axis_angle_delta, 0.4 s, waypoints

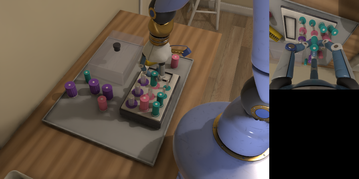R 381 -84 189, 3 1 -100, 13 99 1, 19, tips 0 -17 146, 16 9 146, -15 9 146. Base. Camera 144 424 780, 34 -54 -77, -85 -52 -1

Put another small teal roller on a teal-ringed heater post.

position: -3.1 -2.4 -0.9; rotation: -0.04 1.00 -0.02 1.0; gripper: 0.4; thumb: 0.0 1.9 -1.1; index: -2.5 -1.3 -1.6; middle: 2.3 -1.5 -1.6
base: 0.0 0.0 0.0
